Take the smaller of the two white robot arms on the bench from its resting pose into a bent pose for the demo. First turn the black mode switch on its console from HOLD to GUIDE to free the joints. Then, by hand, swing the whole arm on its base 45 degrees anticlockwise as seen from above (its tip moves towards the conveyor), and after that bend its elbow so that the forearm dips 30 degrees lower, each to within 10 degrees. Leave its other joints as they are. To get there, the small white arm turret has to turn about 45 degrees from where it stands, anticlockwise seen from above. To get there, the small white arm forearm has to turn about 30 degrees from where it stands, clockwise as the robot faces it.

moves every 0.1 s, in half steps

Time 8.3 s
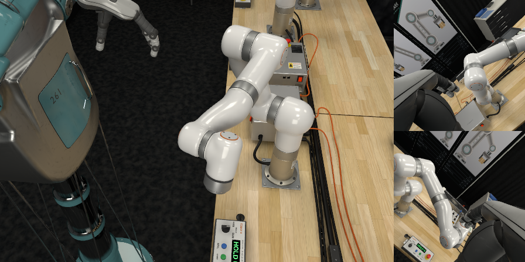C545 R462603415500600500599500489096t515488623i521606624m504606625e423570347 L479602497500600500401500511096t515512623i521394624m504394625e412571557

hold
R500502500 L500502500
R500506500e506512499 L500506500e496504497
R500514500e512524501 L500514500e494508496
R500520500e512530501 L500520500e491514495
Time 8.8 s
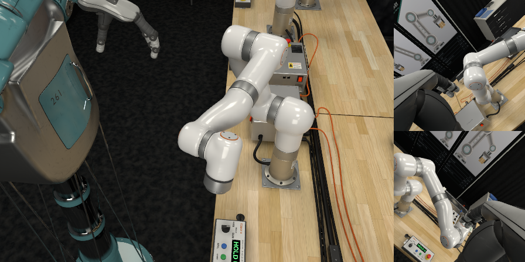C545 R462604415500600500599500489096t515488623i521606624m504606625e424572347 L479603497500600500401500511096t515512623i521394624m504394625e412571557

R500526500e510534502 L500526500e494520496
R500532500e510542502 L500532500e494526496
R500538500e510548502 L500538500e494532496
R500544500e509550500 L500544500e495536498
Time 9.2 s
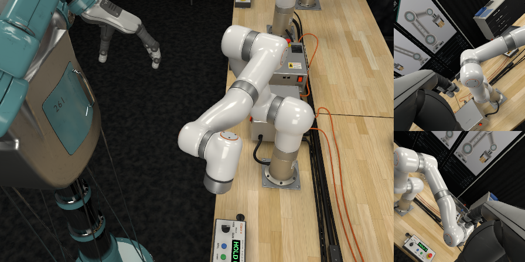C545 R462611415500600500599500489096t515488623i521606624m504606625e426581347 L479610497500600500401500511096t515512623i521394624m504394625e410577556

R500550500e511552499 L500548500e496538500
R500550500e511550499 L500548500e496538500
R500542500e507546501 L500544500e497538499
R500540500e505546502 L500542500e497538499
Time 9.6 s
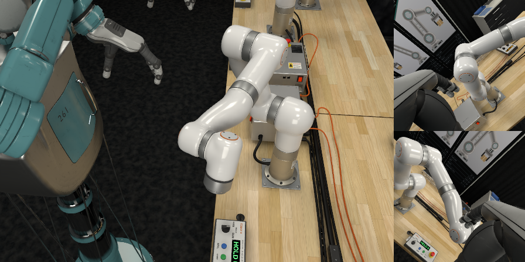C545 R462621415500600500599500489096t515488623i521606624m504606625e428592347 L479621497500600500401500511096t515512623i521394624m504394625e409585556

R500540500e505546502 L500540500e496538497
R500542500e505546502 L500540500e496538497
R502542499e505546502 L500540500e499540498
R500544500e505546502 L500542500e499540498
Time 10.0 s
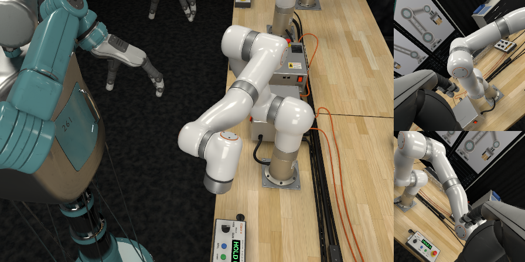C545 R462630415500600500599500489096t515488623i521606624m504606625e429602347 L479629497500600500401500511096t515512623i521394624m504394625e409594556

R500544500e507546501 L500544500e499540498
R500540500e505544502 L500542500e499540498
R500542500e505546502 L500542500e499540498
R500542500e505546502 L502542499e499540498
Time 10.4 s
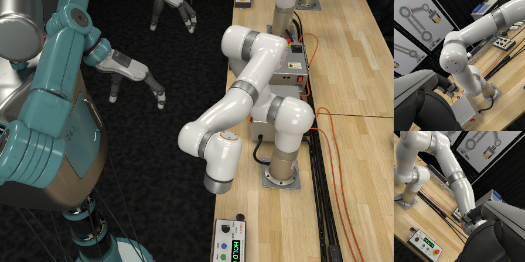C545 R462640415500600500599500489096t515488623i521606624m504606625e431612347 L479639497500600500401500511096t515512623i521394624m504394625e408602556

R500540500e505544502 L502540499e499540498
R502542499e507546501 L500542500e500542500
R500542500e507546501 L500542500e500542500
R501542502e505544502 L501542502e500542500
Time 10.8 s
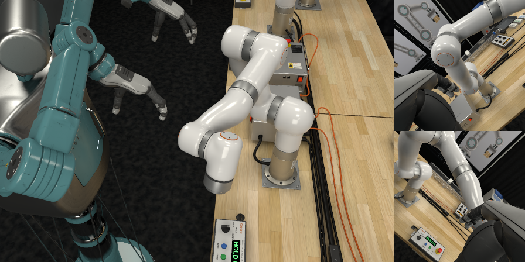C545 R462649414500600500599500489096t515488623i521606624m504606625e432622347 L479648497500600500401500511096t515512623i521394624m504394625e408611555

R501544502e507544501 L500544500e500542500
R500544500e507546501 L500544500e500540500
R500542500e507544501 L500540500e500540500
R500540500e507542501 L500538500e502540499
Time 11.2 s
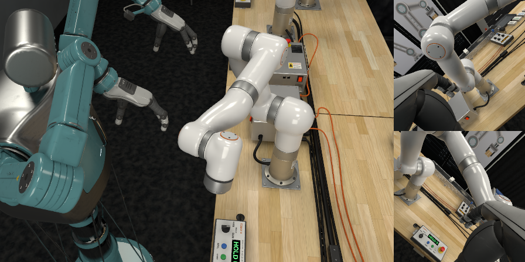C545 R462658415500600500599500489096t515488623i521606624m504606625e433631347 L479657497500600500401500511096t515512623i521394624m504394625e408620556

R500538500e507542501 L500540500e502540499
R500538500e507542501 L500540500e502540499
R502538499e507542501 L500538500e502540499
R502542499e509544500 L502542499e502540499
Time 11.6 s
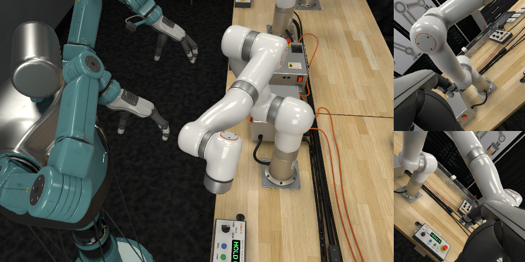C545 R463667415500600500599500489096t515488623i521606624m504606625e435641347 L479666497500600500401500511096t515512623i521394624m504394625e409629556

R500542500e509544500 L502542499e502540499
R500542500e509544500 L500542500e503542501
R500538500e507542501 L500538500e503542501
R500540500e510542502 L500538500e502542499
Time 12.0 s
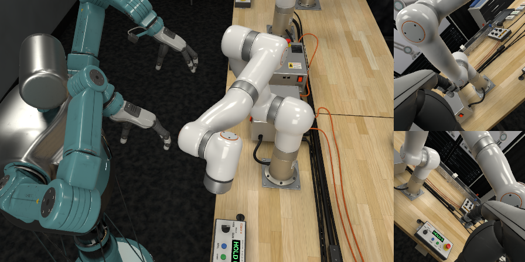C545 R463675415500600500599500489096t515488623i521606624m504606625e437650348 L479675497500600500401500511096t515512623i521394624m504394625e409638556

R500544500e510544502 L500542500e503542501
R500544500e512544501 L500544500e503542501
R500538500e510542502 L501540502e503542501
R500538500e510542502 L500540500e503542501
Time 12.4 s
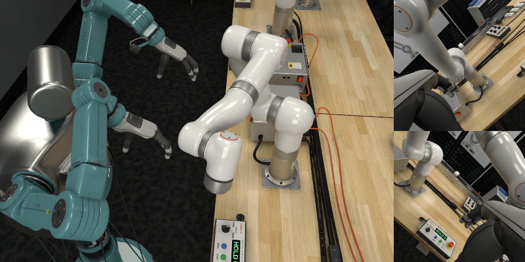C545 R463684415500600500599500489096t515488623i521606624m504606625e439659348 L479683497500600500401500511096t515512623i521394624m504394625e409647556

R500540500e512544501 L500540500e503542501
R500542500e513544503 L500540500e503542501
R500540500e513542503 L500540500e503542501
R500540500e513542503 L500542500e503542501
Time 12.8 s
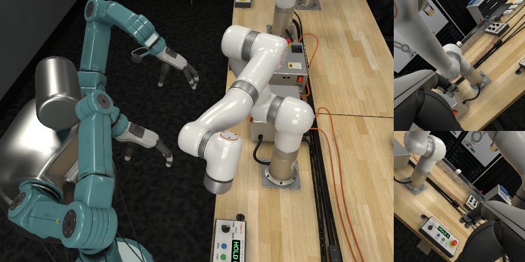C545 R463693414500600500599500489096t515488623i521606624m504606625e442669348 L479692497500600500401500511096t515512623i521394624m504394625e410656556

R500540500e513542505 L498540501e502542499
R500534500e513542505 L498534501e502542499
R498528501e512538505 L500528500e502540499
R498522501e509528505 L500520500e501528497
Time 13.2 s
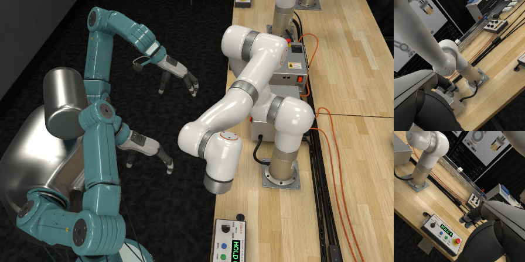C545 R462701415500600500599500489096t515488623i521606624m504606625e444678349 L479700497500600500401500511096t515512623i521394624m504394625e410665556

R500514500e506518504 L498514501e499516498
R497508499 L497508499e497506499
hold
R500502500 L500502500
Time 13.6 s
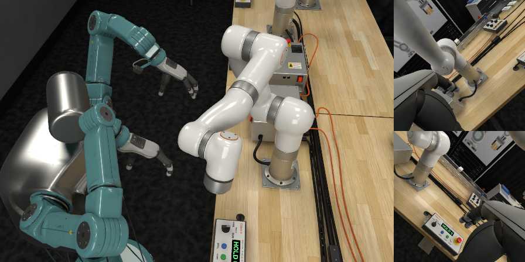C545 R462702415500600500599500489096t515488623i521606624m504606625e445680349 L479701497500600500401500511096t515512623i521394624m504394625e410668556

hold
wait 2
L502500504
L503500512497498499500
L505500524495496498500
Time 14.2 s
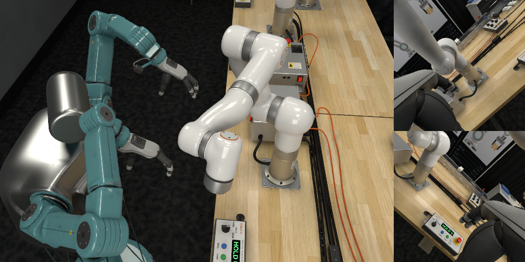C545 R462703414500600500599500489096t515488623i521606624m504606625e445680349 L479701498500600499401500510096t515512623i521394624m504394625e410668557

L506502539492494497500e488528526
L509504551490492498500e485536532
L509510560487490497500e485548538
L512518565486490498500e487562542
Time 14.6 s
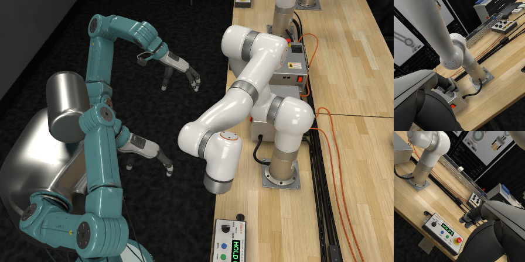C545 R462703414500600500599500489096t515488623i521606624m504606625e445680349 L481702508502600491400503504096t515512623i521394624m504394625e407677564

L514528564484492499500e493574544
L517538561482494500500e501582542
L518548551480498501500e509594540
L521558534481502503500e523600533
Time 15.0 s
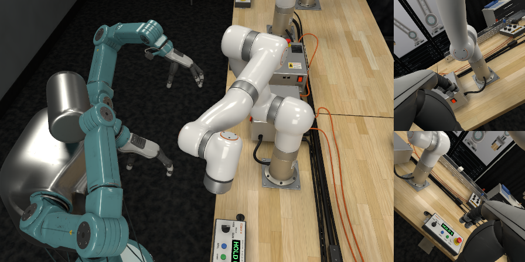C545 R462703415500600500599500489096t515488623i521606624m504606625e445680349 L484710520503597477400503500096t515512623i521394624m504394625e407695573

L527568514482506504500e536600523
L533572490484512503500e551600513
L536572464487520504500e567600500
L535568440490526503500e581586484
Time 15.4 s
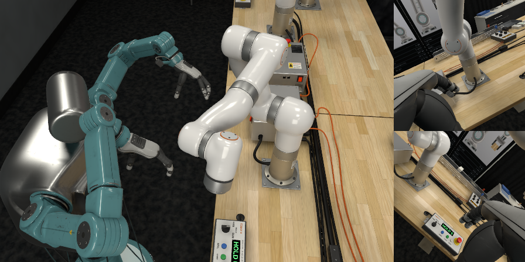C545 R462703415500600500599500489096t515488623i521606624m504606625e445680349 L491725518498594465400501509096t515512623i521394624m504394625e418717576

L534562419495530503500e589576472
L530550398500534500500e599564460
L523540384505538496500e601548448
L513532378510540493500e598532441
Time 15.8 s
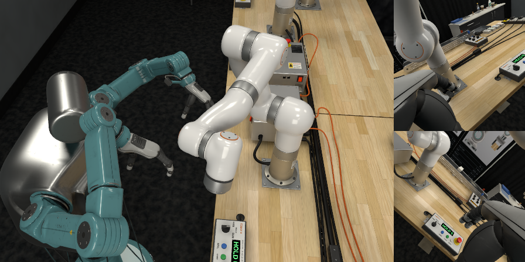C545 R462703415500600500599500489096t515488623i521606624m504606625e445680349 L497736497488593466406501534096t515512623i521394624m504394625e439731568

L506522377512538492500e593514434
L499516380514538488500e586500431
L492512388517536485500e576490432
L486508400519534484500e566482434
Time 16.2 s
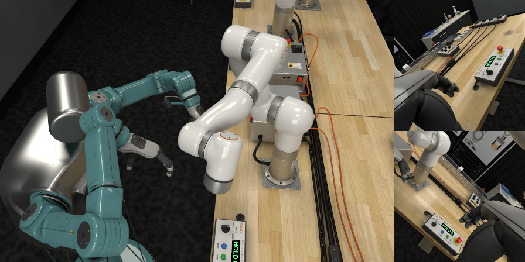C545 R462703415500600500599500489096t515488623i521606624m504606625e445680349 L497740472488597481420502559096t515512623i521394624m504394625e458732553

L482504413517530485500e554478438
L482504427516524488500e544478445
L484504441514520488500e534478452
L487504455513516489500e524482463
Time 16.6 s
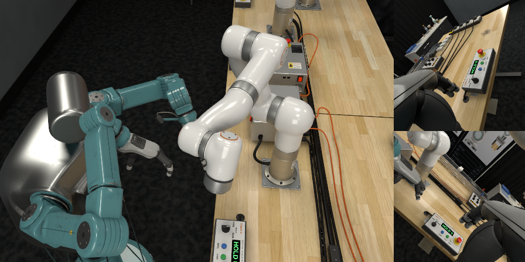C545 R462703415500600500599500489096t515488623i521606624m504606625e445680349 L493741456496600495433501574096t515512623i521394624m504394625e468727540

L489502470509512491500e516486474
L493502481505508496500e508492485
hold
hold
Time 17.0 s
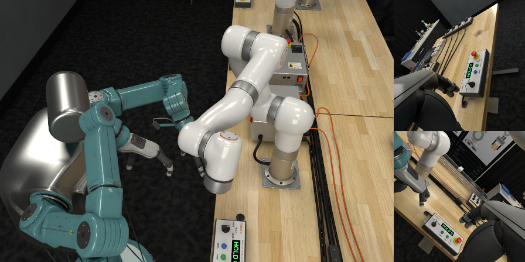C545 R462703415500600500599500489096t515488623i521606624m504606625e445680349 L492742452500600500438500578096t515512623i521394624m504394625e470725536

hold
hold
L506508490500506500500t500498501i500502501m500502500
L513514480500512500500t500493501i500507501m500508500
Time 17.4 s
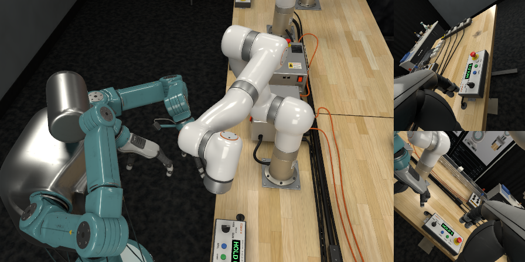C545 R462703415500600500599500489096t515488623i521606624m504606625e445680349 L493743450500600500440500580096t515511623i521395625m504395625e470725536

L518520473500514500500t500489501i500511501m500512500
L521524470499516498500t500488500i500513500m500512500
L523526464499520498500t500488500i500511500m500512500
L525528461500522500500t500488500i500511500m500512500
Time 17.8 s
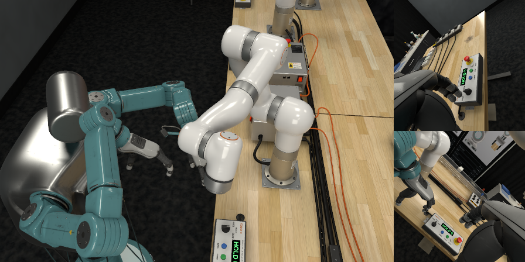C545 R462703415500600500599500489096t515488623i521606624m504606625e445680349 L498748443500600500451500587071t515496624i521411625m504410625e472729530

L529530459500522500500t500486500i500512500m500512500
L531530458500524500500t500487500i500512500m500512500
L530532456499526498500t500489500i500512500m500512500
L529532455499526498500t500499500i500501500m500504500
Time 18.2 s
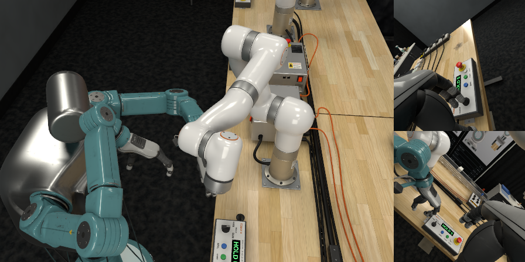C545 R462703415500600500599500489096t515488623i521606624m504606625e445680349 L504755434500600500468500595042t515482624i521425626m504425625e475732521

L532532455500524500500t500491499i500507499m500503499
L532532455500524500500t500501500i500503500m500502500
L530532456499526498500t500497500m500504500
L528532457499524498500t500496500i500503500m500502500
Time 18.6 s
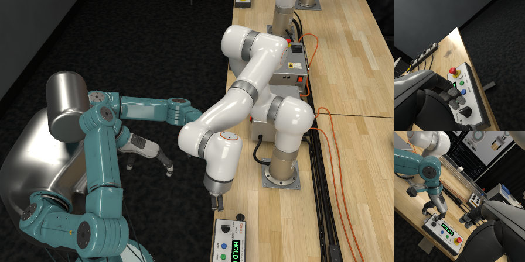C545 R462703415500600500599500489096t515488623i521606624m504606625e445680349 L511762424500600500487500599037t515480624i521428625m504428625e477734510

L528532457499522498500t502478495i500513497m500506498
L527530460500522500500t500499500i500501500m500501500
L524526463500520500500t499503501i500497501
L523522469499518498500t499510502
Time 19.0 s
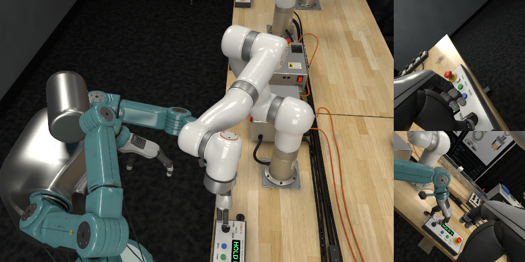C545 R462703415500600500599500489096t515488623i521606624m504606625e445680349 L516768416499600500503500600030t515475624i521431625m504429625e477734496

L518520473499516498500
L515516477499514498500i500499500
L510510484
hold
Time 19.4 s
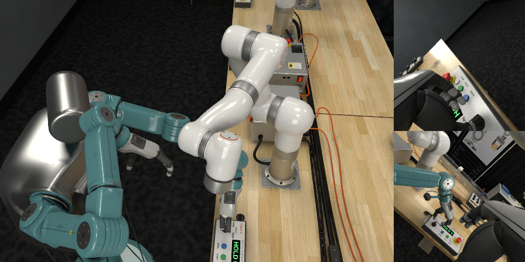C545 R462703414500600500599500489096t515488623i521606624m504606625e445680349 L519771412500600500511500599033t515477624i521429626m504429625e476732486

hold
hold
L501508502t500498500i500504500m500502500
L501514502t500497500i500503499m500501500
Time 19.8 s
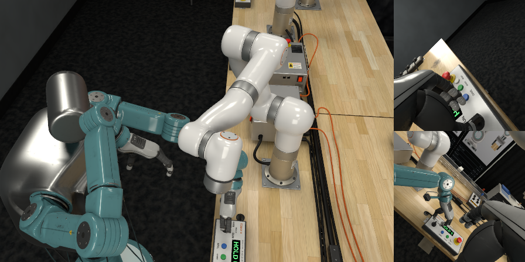C545 R462703415500600500599500489096t515488623i521606624m504606625e445680349 L519772412500600500510500599031t515476624i521431626m504430625e476733486

L499520503t501488498i500508498m500504499
L498522501t500497500i500502500m500503500
L500524500t500492498i500506499m500503499
L500524500t499504501i500498501m500500501
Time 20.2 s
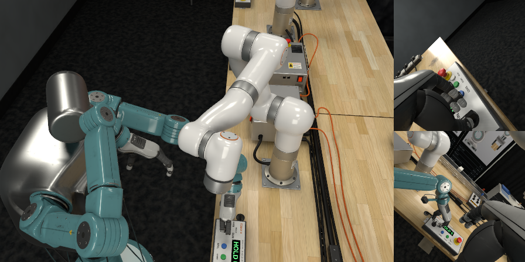C545 R462703415500600500599500489096t515488623i521606624m504606625e445680349 L519777412500600500510500599019t516469623i521436625m504433624e475735486

L500520500t500496499i500503499m500501499
L500516500t500504502i500497501m500500501
L500510500t500503501
Li500497501
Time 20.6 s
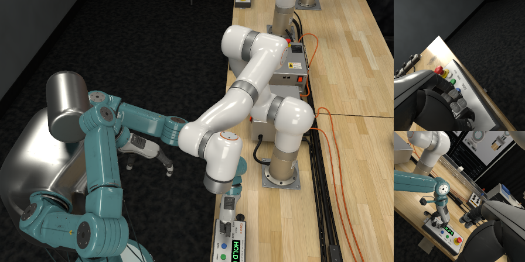C545 R462703415500600500599500489096t515488623i521606624m504606625e445680349 L519780412500600500510500599023t515472624i521434625m504433625e475737486

hold
Lt500495500i500505500m500505500
hold
Li500506500m500506500
Lt500495500i500506500m500506500
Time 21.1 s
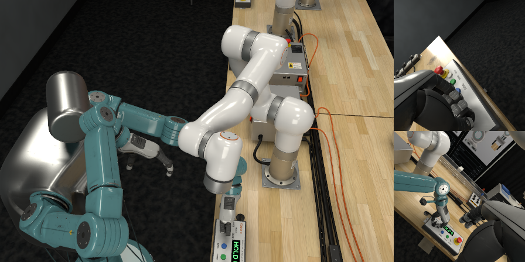C545 R462703415500600500599500489096t515488623i521606624m504606625e445680349 L519780412500600500510500599015t515468624i521438626m504438626e475737486

Lt500496500i500505500m500505500
Lt500496500i500506500m500501500
Lt500495500i500506500
Lt500497500i500501500
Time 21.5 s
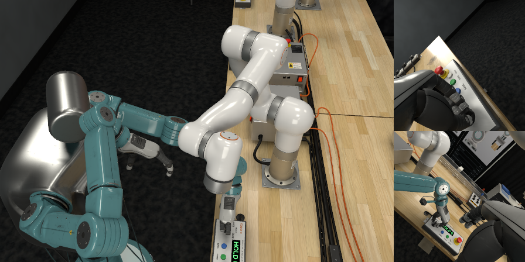C545 R462703415500600500599500489096t515488623i521606624m504606625e445680349 L519780412500600500510500599007t515464625i521443626m504441626e475737486

Lt501490496i499508496m500505498
Lt502480491i499514493m500509496
Lt503473487i499520490m500511495
Li499519491m500509496
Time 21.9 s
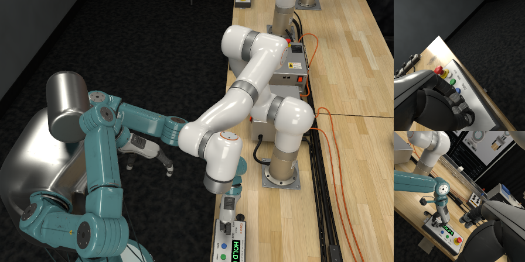C545 R462703415500600500599500489096t515488623i521606624m504606625e445680349 L519780412500600500510500599003t515462624i520444625m504444624e475737486

hold
Lm501507497
hold
hold
L503500501500494500500
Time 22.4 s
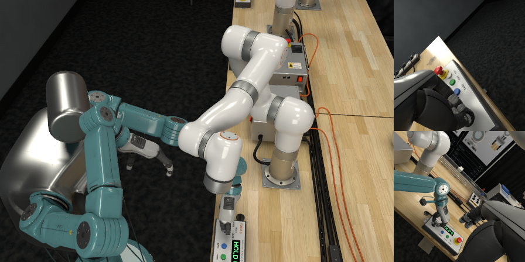C545 R462703415500600500599500489096t515488623i521606624m504606625e445680349 L519780412500600500511500599003t515462624i517444625m504444624e475737486

L502500499500488500500
L502500499500482500500
L503500501500478500500
L503500501500474500500e504502527
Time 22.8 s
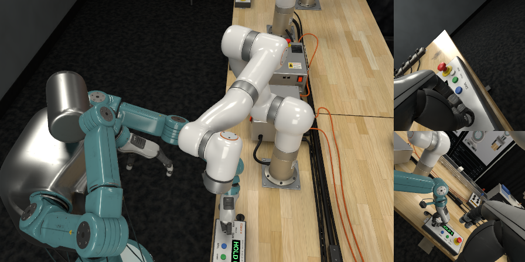C545 R462703415500600500599500489096t515488623i521606624m504606625e445680349 L519780412500600500499500600003t515462624i517444625m504444625e475739490

L502500499500472500500t502474489i503519492
L502498499500472500500
L502498499500472500500
L503500501500472500500
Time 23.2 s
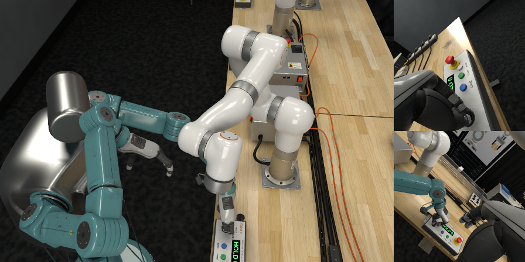C545 R462703415500600500599500489096t515488623i521606624m504606625e445680349 L519780412500600500478500598003t514463624i518445625m504444625e476739494

L501500502500472500500
L501500502500472500500
L503500501500472500500
L503500501500474500500
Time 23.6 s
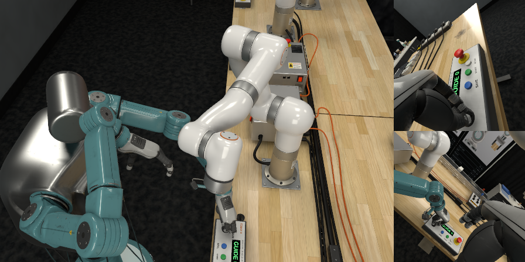C545 R462703415500600500599500489096t515488623i521606624m504606625e445680349 L519780412500600500458500591003t514462624i518445625m504444625e476740497

L501500502500476500500
L501500502500478500500
L501500502502480499500
L501500502502486499500
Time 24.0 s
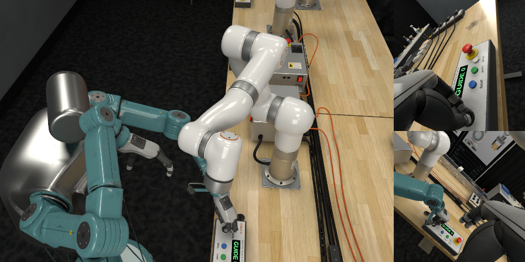C545 R462703414500600500599500489096t515488623i521606624m504606625e445680349 L519780412500600500444500583003t514462624i518444625m504444625e476740497

L501500502500490500500
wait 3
Lt500487495i502511496m500504498
Lt501500500i500501500m500501500
Lt500501500i499499500m500499500
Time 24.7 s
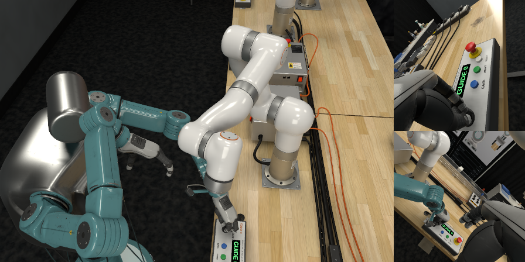C545 R462703415500600500599500489096t515488623i521606624m504606625e445680349 L519780412500600499440501580004t515463624i519444626m504443625e476740498

Lt500501500i499498500m500498500
Lt499501500m500498500
L500500500t499502500i500498500m500497500
Lt500508500i501492500m500491500
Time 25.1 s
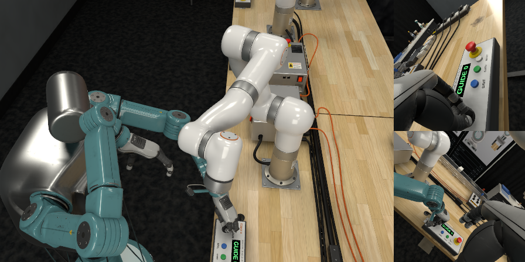C545 R462703415500600500599500489096t515488623i521606624m504606625e445680349 L519780412500600500440500580010t514465624i518441626m504440625e476740498

Li502491499m500493500
Li503494500
Li502498500m500499500
L500492500t500504500i501497500m500497500
